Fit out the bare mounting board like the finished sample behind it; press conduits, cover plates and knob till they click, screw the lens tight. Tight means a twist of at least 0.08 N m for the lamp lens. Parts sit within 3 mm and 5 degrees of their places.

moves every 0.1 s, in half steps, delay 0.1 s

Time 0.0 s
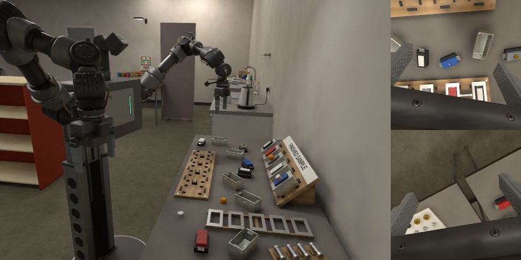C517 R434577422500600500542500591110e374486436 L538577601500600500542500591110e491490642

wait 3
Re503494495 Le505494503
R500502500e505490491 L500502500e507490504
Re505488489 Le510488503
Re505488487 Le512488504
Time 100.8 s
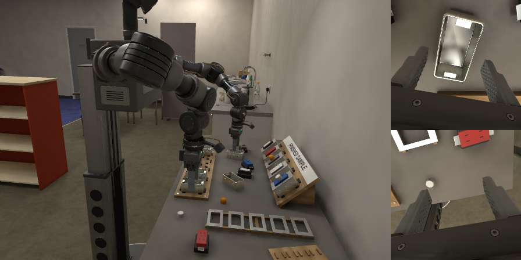C517 R503605444500600500486500401070e476505400 L565638620500600500465500406072e530530653

R500500500
hold
hold
L500512500
L500526500
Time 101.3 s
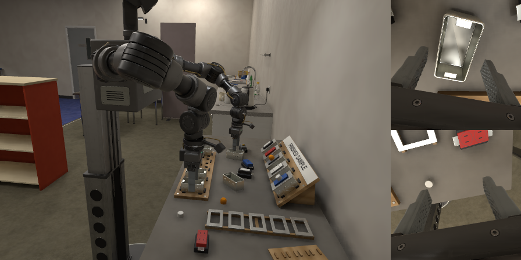C517 R503605444500600500487500401070e476505399 L566638620500600500465500406072e530530653

L500532500
L500528500
L500520500
L500512500
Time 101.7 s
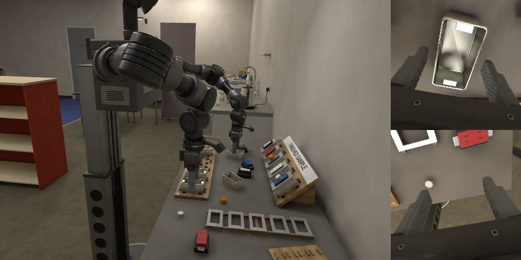C517 R503605444500600500487500401070e476505399 L566643620500600500465500406072e531533651

hold
hold
hold
L500500500500500500470
hold
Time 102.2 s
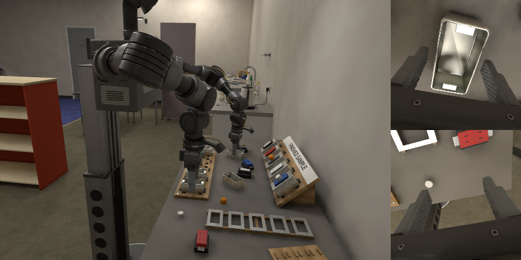C517 R503605444500600500487500401070e476505399 L566645620500600500465500406072e531535651

hold
hold
hold
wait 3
L498472499
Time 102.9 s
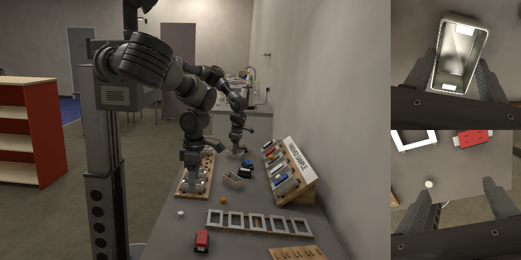C517 R503605444500600500487500401070e476505399 L566645620500600500465500406053e531535651

L493446496498498499500
L473422486496494498500
L445418476496490498500
L421426461496488498500
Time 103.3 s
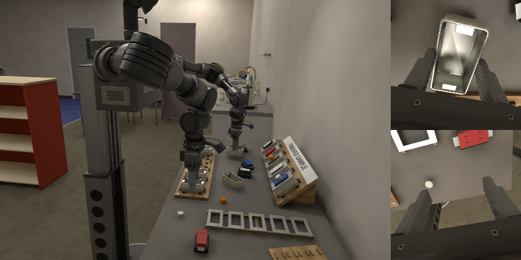C517 R504605444500600500487500401070e476505399 L564636620500600499467499406053e529529655

L406444451496488500500
L399462448495490502500e491484518
L398470445495490502500
L395476446496488500500
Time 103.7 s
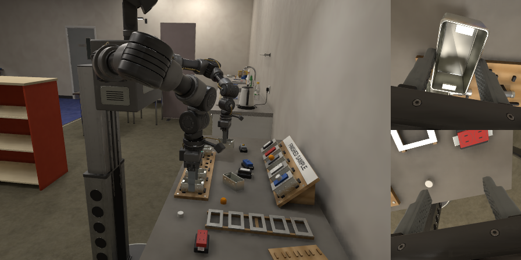C517 R503605444500600500487500401070e476505399 L546624611502600496474497403053e526524663

L394480448496488500500
L395494450496490500500
L403510452495490502500
L431532464496492500500
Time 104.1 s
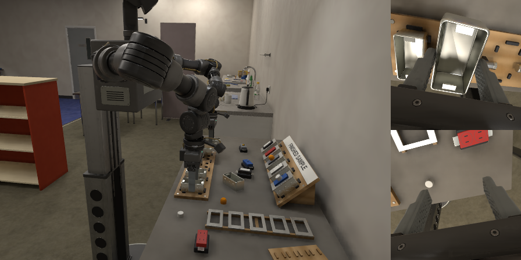C517 R503605444500600500487500401070e476505399 L525620601503600494482494402053e527525660

L459546479496494500500
L482546491497496501500
L495532497e496522495
L497516501e499506497
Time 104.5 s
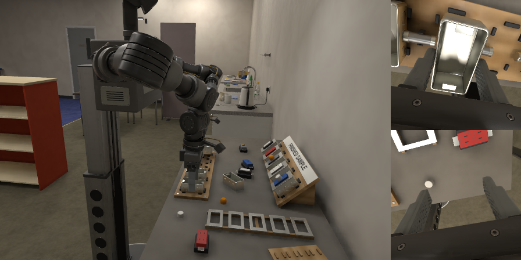C517 R503605444500600500487500401070e476505399 L515628596503600491487492401053e528535656

L500504500
hold
hold
hold
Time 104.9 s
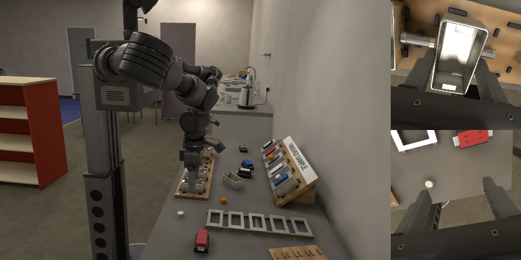C517 R503605444500600500487500401070e476505399 L514630596503600491487491401053e527536656

hold
L498510504
L498518504
L498516504
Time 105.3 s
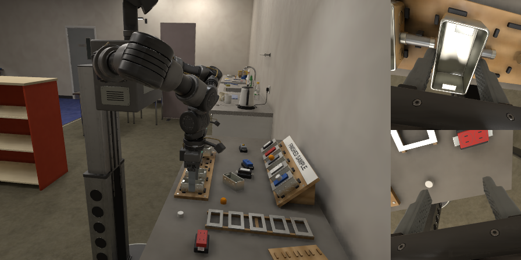C517 R503605444500600500487500401070e476505399 L515631596503600491487491401053e527536656

L500506504
L501500507499500497500
L500500509
L499506506504500497500
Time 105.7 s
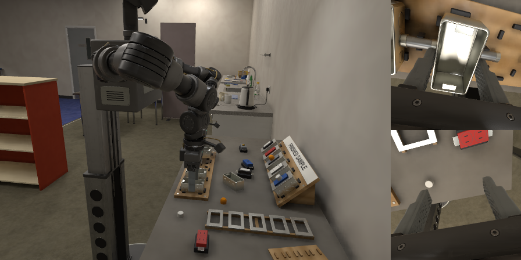C517 R503605444500600500487500401070e476505399 L515633597504600491487491401053e526538658

L499516502506500496500
L500526500511500497500
L500528500510500498500
L499518502
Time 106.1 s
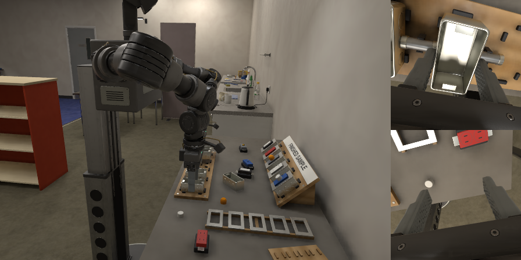C517 R503605444500600500487500401070e476505399 L514636597506600494487495401053e527540655

L495508504
L491502504
L487500504
L489500503504500502500
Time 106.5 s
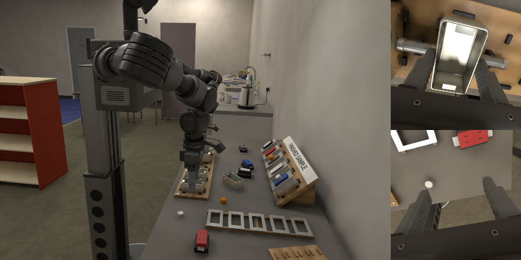C517 R503605444500600500487500401070e476505399 L514639597506600496487497401053e527542653

L495502502504500505500
L497504501505500507500
L500508500504500509500
L503510499504500506500
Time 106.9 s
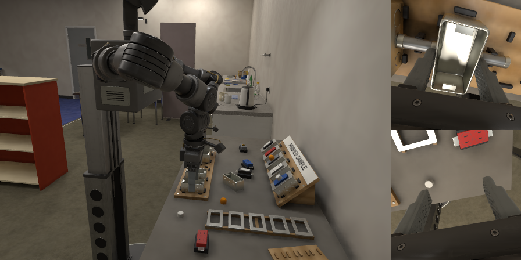C517 R504605444500600500487500401070e476505399 L513639597504600498487499401053e528542651

L504508497502500505500
hold
hold
hold
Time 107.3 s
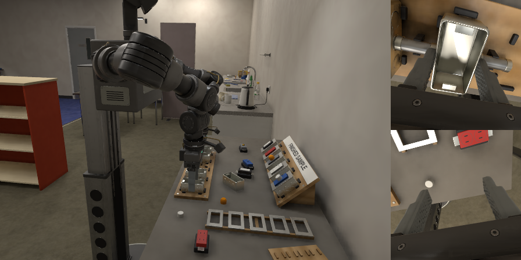C517 R503605444500600500487500401070e476505399 L514641597500600500487500401053e529542649

L500500500
hold
L500502500501500498517
hold
hold
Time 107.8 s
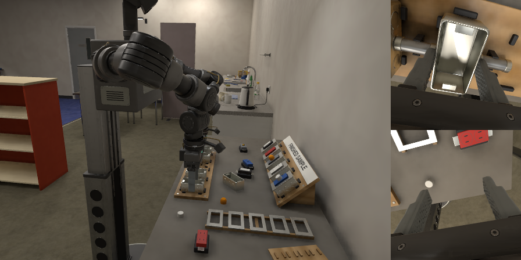C517 R503605444500600500487500401070e476505399 L514641596500600500487500401053e529543649

hold
hold
hold
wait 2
L502478496500504500500
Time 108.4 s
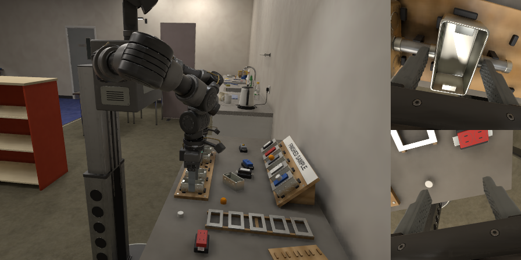C517 R503605444500600500487500401070e476505399 L514641596501600500487500401070e529543648

L508458488500508500505
L525452461500518500500
L542462432500528500500
L555474411500536500497e540472410
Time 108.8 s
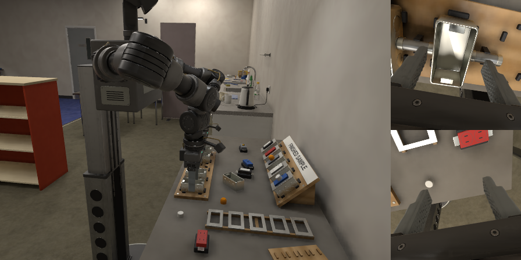C517 R503604445500600500487500401070e476505399 L516635593501600500481500402075e532539646

L557488406502536501500
L557496406502536501500
L557500408500536500500
L557500410498536499500
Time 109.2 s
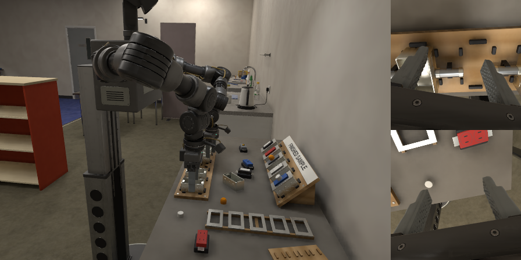C517 R503605444500600500487500401070e476505399 L527632575500600501457501410072e539534627

L558500409498536499500
L559500407500536500500
L558502404500536500500
L557504408500534500500
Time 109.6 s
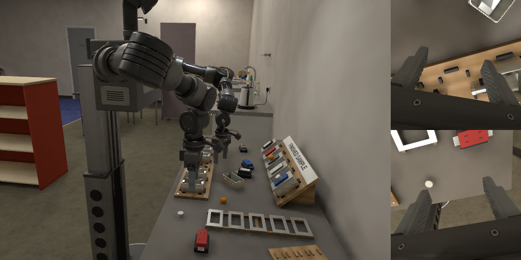C517 R503604445500600500487500401070e476505399 L538632556500600500435500424072e540533609

L550506416498532499500
L542512432498528499500
L534518448498522499500
L520522470501514498500
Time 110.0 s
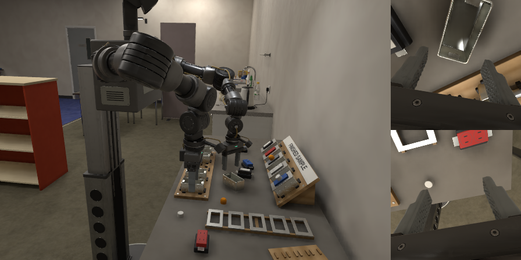C517 R503605444500600500487500401070e476505399 L548633538499600500420500440072e538533590

L509520487
L504514497499502497500
hold
hold
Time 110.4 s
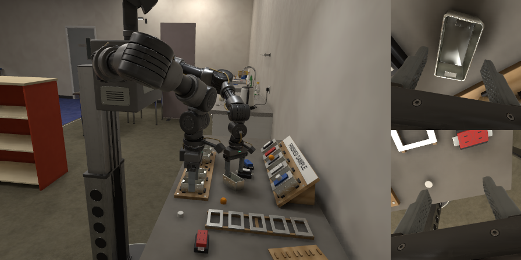C517 R503605444500600500487500401070e476505399 L551637534500600500416500446072e536535583

hold
hold
hold
hold
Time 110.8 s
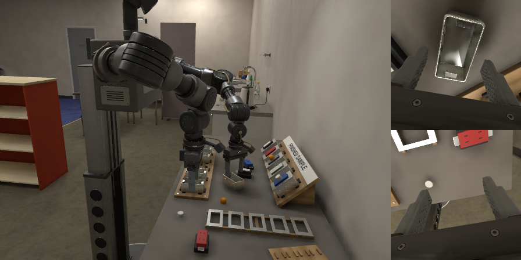C517 R503605444500600500487500401070e476505399 L551637534501600500416501446072e536535584

hold
hold
L499514502
L497528501
L496536500
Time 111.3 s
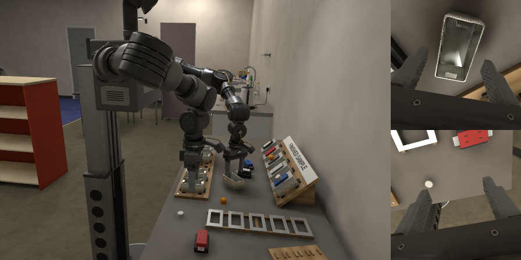C517 R503605444500600500487500401070e476505399 L551638534501600500416501446072e536536584

L500530500
L500522500
L500512500
hold
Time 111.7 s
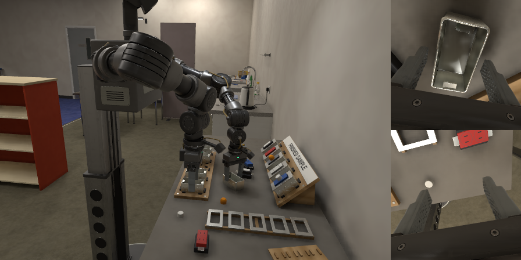C517 R503605444500600500487500401070e476505399 L551644534500600500416500446072e534540582

hold
L500500500499500502470
hold
hold
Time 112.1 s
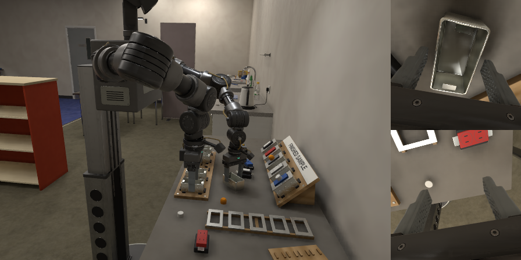C517 R503605444500600500487500401070e476505399 L551645534500600500416500446072e534541582

hold
hold
hold
hold
hold
